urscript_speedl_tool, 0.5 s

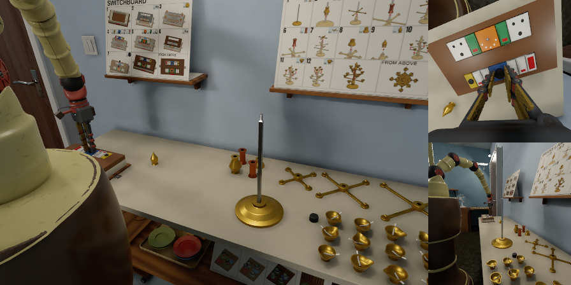R -538 512 1040, 0 100 0, -74 0 68, 24. Base. Camera 593, -2 45 89, 100 5 0

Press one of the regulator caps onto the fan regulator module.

speedl(in_tool([0.002, 0.000, -0.001, 0.01, 0.01, 0.01]), a=5)
rq_move(185)
set_base([0.000, 0.000, 0.000])
